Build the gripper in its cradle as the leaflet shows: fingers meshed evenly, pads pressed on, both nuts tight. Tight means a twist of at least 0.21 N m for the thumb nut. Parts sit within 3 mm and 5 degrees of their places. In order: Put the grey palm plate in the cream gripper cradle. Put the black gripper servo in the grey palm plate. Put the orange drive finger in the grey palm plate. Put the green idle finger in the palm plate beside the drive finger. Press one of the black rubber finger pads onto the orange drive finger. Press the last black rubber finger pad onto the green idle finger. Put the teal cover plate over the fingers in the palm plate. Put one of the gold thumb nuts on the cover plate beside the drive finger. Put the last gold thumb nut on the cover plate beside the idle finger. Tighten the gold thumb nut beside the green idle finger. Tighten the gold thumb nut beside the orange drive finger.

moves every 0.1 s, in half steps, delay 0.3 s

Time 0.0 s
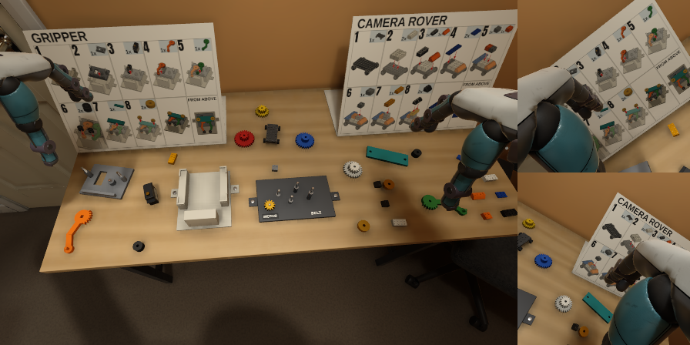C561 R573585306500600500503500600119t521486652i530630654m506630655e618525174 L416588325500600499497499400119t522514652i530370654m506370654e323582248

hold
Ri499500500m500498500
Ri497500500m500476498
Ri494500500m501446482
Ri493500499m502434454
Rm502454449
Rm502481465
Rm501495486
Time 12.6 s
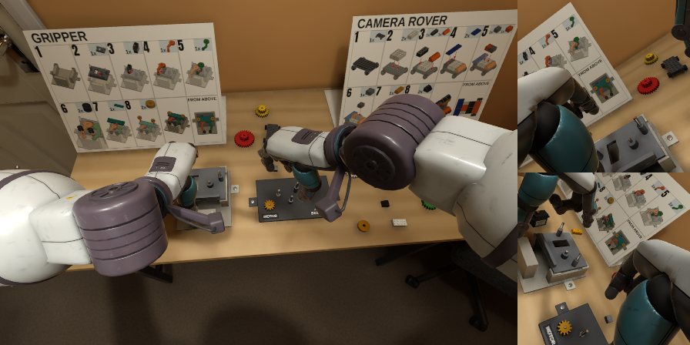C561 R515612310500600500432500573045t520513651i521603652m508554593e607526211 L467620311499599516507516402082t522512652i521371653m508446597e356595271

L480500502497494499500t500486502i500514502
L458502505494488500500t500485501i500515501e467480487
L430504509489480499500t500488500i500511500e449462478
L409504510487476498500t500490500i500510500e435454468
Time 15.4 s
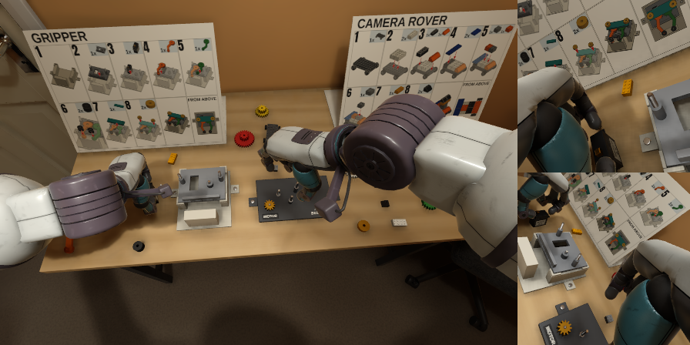C561 R515612310500600500432500573045t520513651i521603652m508554593e607526211 L435641316499600501535502406025t524474633i525412635m508445593e334596257

Lt500498500i500502500
Lt500497498i500504498m500500499
Lt500493497i501508496m500501496
Lt501489496i502512495
Lm500500496
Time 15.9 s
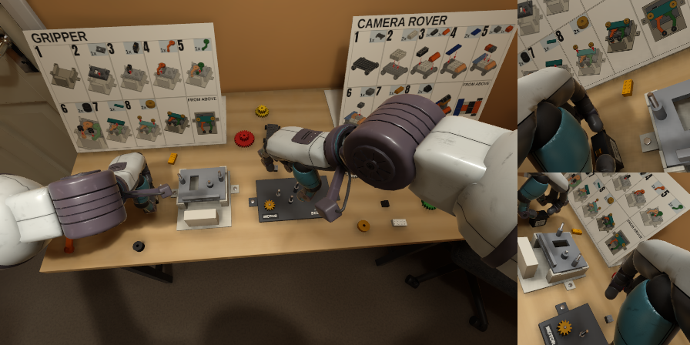C561 R515612310500600500432500573045t520513651i521603652m508554593e607526211 L435641316499600501535502406019t524471634i526417636m508445593e334596257

Lt500490496m500500496
Lm500500496
L500494500m500500496
L500482500
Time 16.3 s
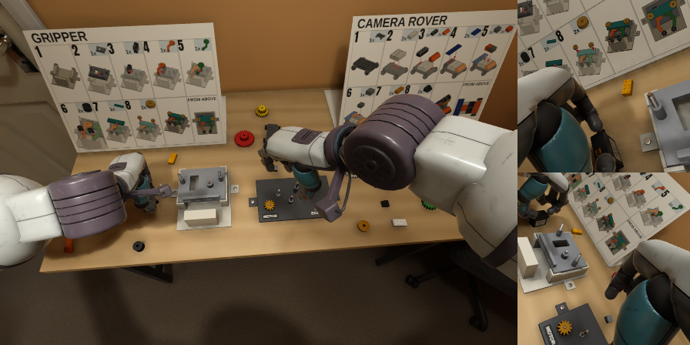C561 R515612310500600500432500573045t520513651i521603652m508554593e607526211 L435641316499600501535502406019t525470634i525417636m508446589e334596257

L500456500m500500496
L500428500
L506412500500502500500m500500497e507456510
L516412503500506500500m500499498e515452514
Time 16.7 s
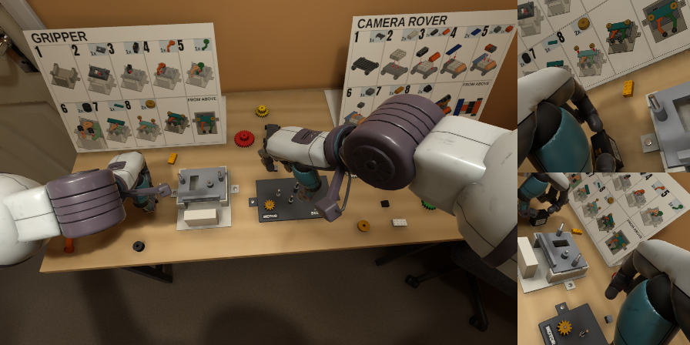C561 R515612310500600500432500573045t520513651i521603652m508554593e607526211 L435640316499600501535501406019t525470634i525417636m508446584e334595257

L533424506500510500500e523460520
L554446510500516500500m500499498e538472528
L576468514500524500500e553482534
L595488516500530500500e558494536
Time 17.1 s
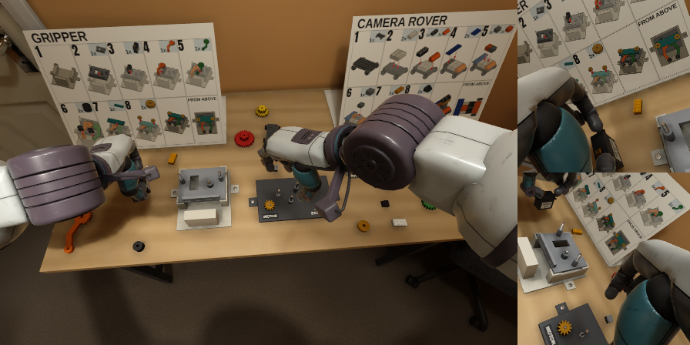C561 R515612310500600500432500573045t520513651i521603652m508554593e607526211 L436623317500600502533502406019t525470634i525417636m508446580e335587259

L593508515500530500500e556504533
L571526513500522500500e543514524
L545540509502514499500e525522513
L520552504501508497500e507530502
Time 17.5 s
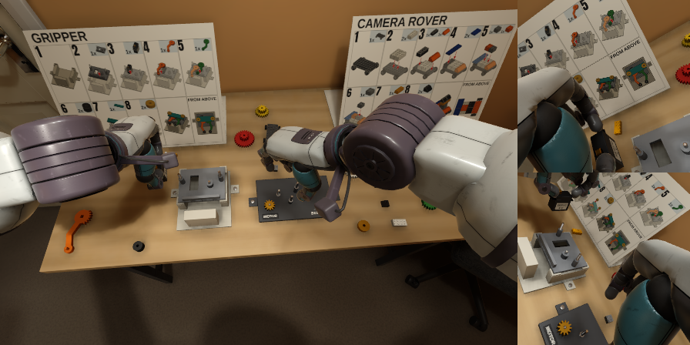C561 R515612310500600500432500573045t520513651i521603652m508554593e607525211 L451615320500600501517501402019t525470634i525417636m508445578e345583266

L504554501e494530495
L498544501
L499526498
L502512499
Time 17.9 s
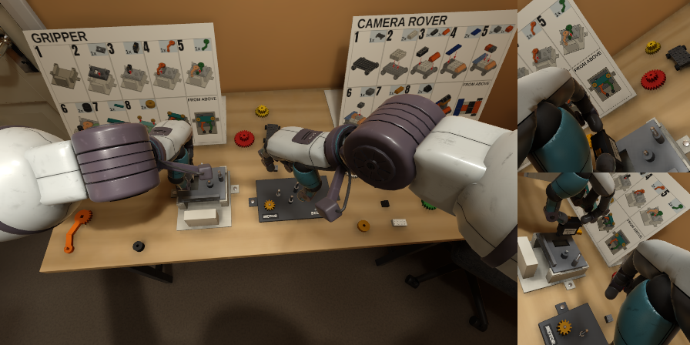C561 R515612310500600500432500573045t520513651i521603652m508554593e607526211 L463622322499600501505501400019t525470634i525417636m508445578e352587270

hold
L500500500
hold
L497500499
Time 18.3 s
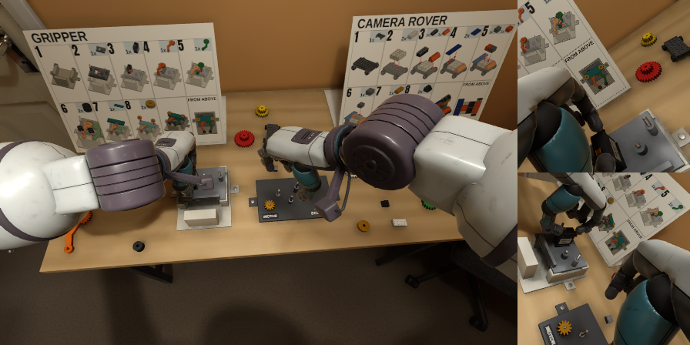C561 R515612310500600500432500573045t520513651i521603652m508554593e607526211 L462629322500600502505502400019t525470634i525417636m508445578e351590269

L497504499501498497500
L498506501501496496500
L500506500
L500508500
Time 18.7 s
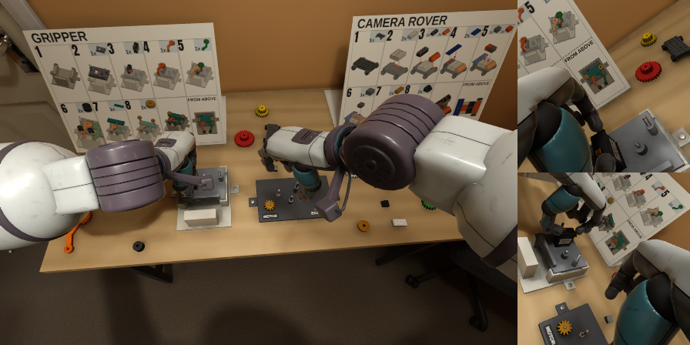C561 R515612310500600500432500573045t520513651i521603652m508554593e607526211 L462629322500600502505502400019t525470634i525417636m508445578e351590269

L502510499
L500512500
L500512500
L500512500
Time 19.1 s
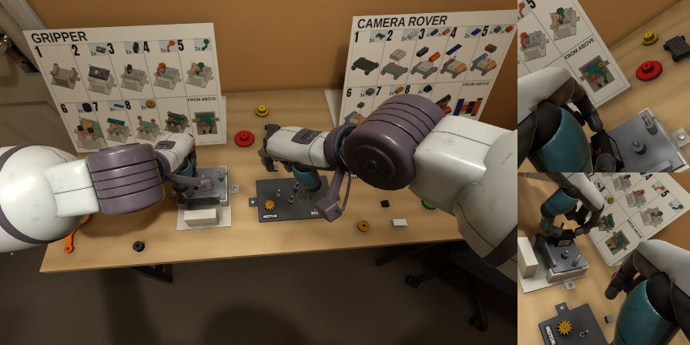C561 R515612310500600500432500573045t520513651i521603652m508554593e607526211 L462631322502600502507502400019t525470634i525417636m508445578e350592269

L500510500
L500510500
L500510500
L500510500
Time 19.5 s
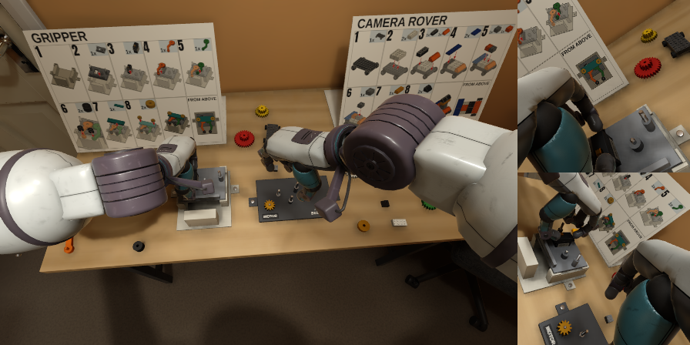C561 R515612310500600500432500573045t520513651i521603652m508554593e607526211 L462633322502600502507502400019t525470634i525417636m508445578e350593268

L500512500
L500512500
L500512500t499490496
L500508500e497496499
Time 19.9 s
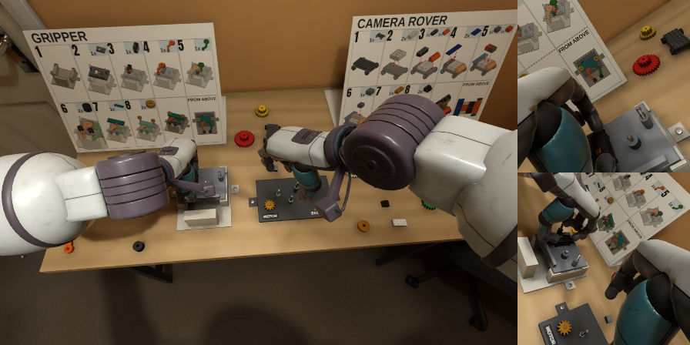C561 R515612310500600500432500573045t520513651i521603652m508554593e607526211 L462635322502600502507502400019t525470634i525417636m508445578e350595268

hold
hold
hold
R513502500 L498506501t499495498i501507497
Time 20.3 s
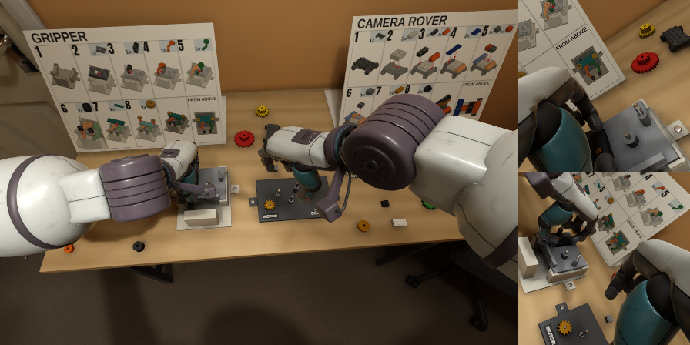C561 R515612310500600500432500573045t520513651i521603652m508554593e607526211 L462637322502600502507502400019t524470634i525416636m508445578e350595268

R532504501 Lt500499500i500501500
R561510500 Lt500501500i500499500
R586516500
R607518500500502500500 Lt500502500i500498500
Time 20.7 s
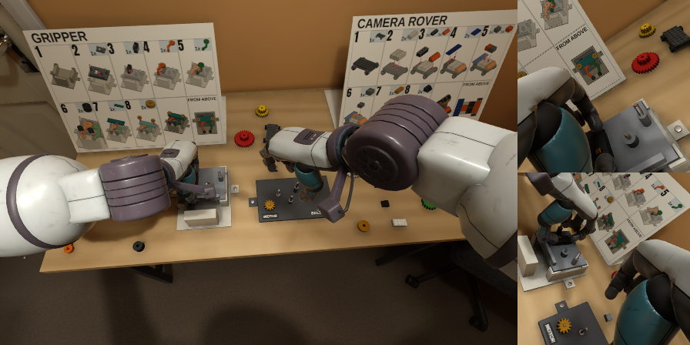C561 R517612310500600500432500573045t520513651i521603652m508554593e608526211 L462637322502600502507502400019t524470634i525416636m508445578e350595268

R617520499 L502502499t500502500
R621520498502502499500 L500498500t499506501i499495500m500500501
R621520498 L500492500t498510505i499491501m500501507
R620520500 L500482500t498515511i498490506m500502509
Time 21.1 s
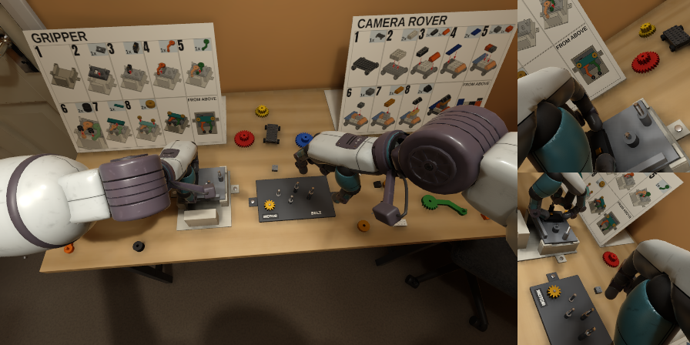C561 R533615310499600500432500574045t520513651i521603652m508554593e617536202 L462637322502600502507502400020t525471633i525415636m508445578e350595268

R620520500 L500470500t498518515i497490511m500502509
R621520500500502500500 L497454499t497515514i497492513m500500507
R621520500 L492444496t497508509m500499505
R621520500 L476446491500496500500t499499503m500499503e481468493
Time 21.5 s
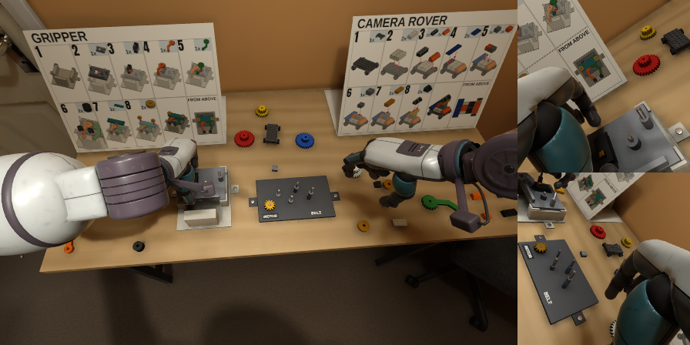C561 R562620311499600501433498574045t520513651i521603652m508554593e626550191 L462634322502600502507502400037t523482642i523404641m508446586e350594268

R617520499 L453462485500490500500t501494499i500500501
R613520500499502498500 L424480478501484502500m500500501
R605520501 L403496470499480503500t499497498e430494457
R584522501 L391504465498478501500e420496445
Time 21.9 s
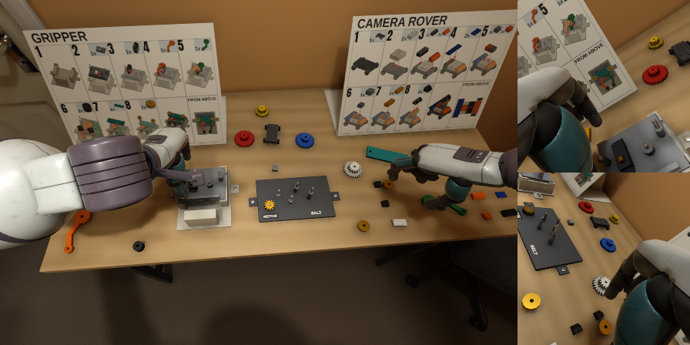C561 R589624310498600502433498575045t520513651i521603652m508554593e630561183 L459624320502600502509502400049t520492653i521398651m508446592e349589268

R561526500 L388506464498476501500e418500440
R534530500 L386510464499476503500e423502436
R513532500 L386510464499476503500e426500431
R503520501 L386510464499476503500e427500427
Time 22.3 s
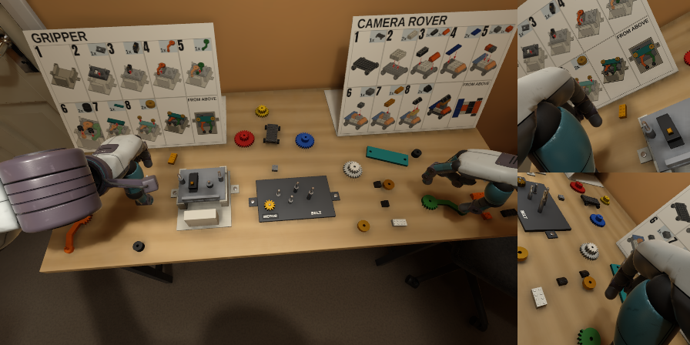C561 R608628311498600502434497575045t520513651i521603652m508554593e631565181 L441622315502600503521502402045t520487651i521398652m508446593e335587259

L386510464499476503500e429498422
L395514466497478503500e437498425
L407520470497482503500e444500427
L435530479499486503500
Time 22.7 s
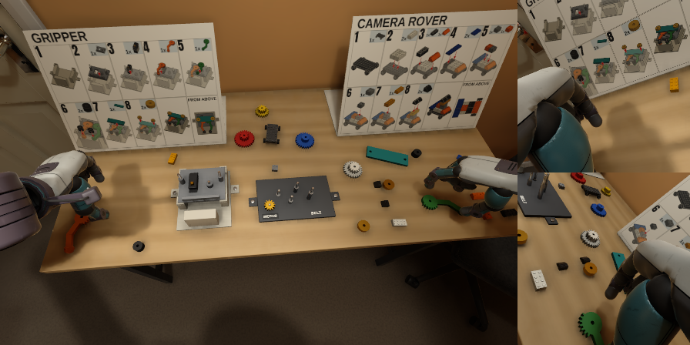C561 R612634311499600501434498575045t520513651i521603652m508554593e631566182 L414625306500600503540502409045t520487651i521398652m508446593e318588243

L461534489
L484540495498496501500
L496536499
L500520500
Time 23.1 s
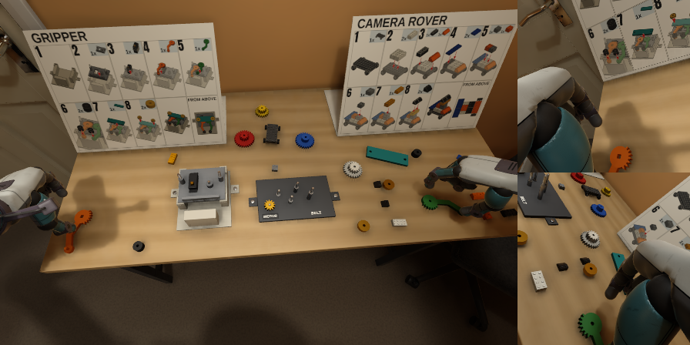C561 R612634311499600502434498575045t520513651i521603652m508554593e631566182 L397628300499600502551502414045t520487651i521398652m508446593e307588228

L500506500
hold
L500500500
R500502500t501500499i500498497 L500502500t502499499i501502497
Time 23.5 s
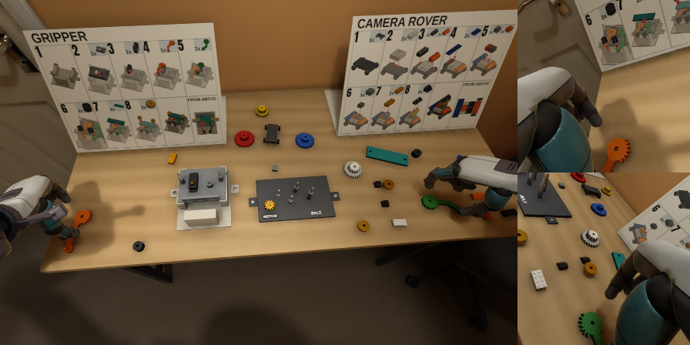C561 R612634311499600501434498575045t520513651i521603652m508554593e631566182 L395635299499600501552502415045t520487651i521398652m508446593e305591226

R499512504500502500500t502503494i501495492 L497512505t502496494i501505492
R499524509t502504493i501496492 L494524508t502496493i501504492
R497536511t501503494i501496492 L493536511t501497493i501504492
R495542512t502505491i502496492 L495542510500498500500t502495491i502504492
R497544509t502505490i502496492 L494542508t502494490i502504492e499510498
